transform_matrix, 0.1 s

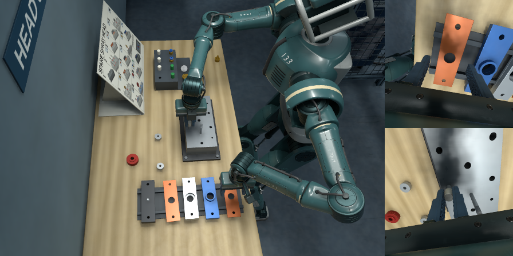R 425 123 102, 1 1 -100, -99 -11 -1, 14. L 263 383 57, 0 0 -100, 99 11 0, 66. Base. Camera 452 875 1179, -3 -56 -83, -100 -2 5
right matrix: 0.108 -0.994 0.006 0.425 -0.994 -0.108 0.010 0.123 -0.009 -0.007 -1.000 0.102; gripper: 0.014
left matrix: -0.107 0.994 0.000 0.263 0.994 0.107 -0.001 0.383 -0.001 0.000 -1.000 0.057; gripper: 0.066
base: 0.000 0.000 0.000

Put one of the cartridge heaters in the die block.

right matrix: 0.107 -0.994 0.006 0.426 -0.994 -0.107 0.008 0.122 -0.007 -0.007 -1.000 0.085; gripper: 0.000
left matrix: -0.107 0.994 0.001 0.263 0.994 0.107 -0.001 0.383 -0.001 0.001 -1.000 0.057
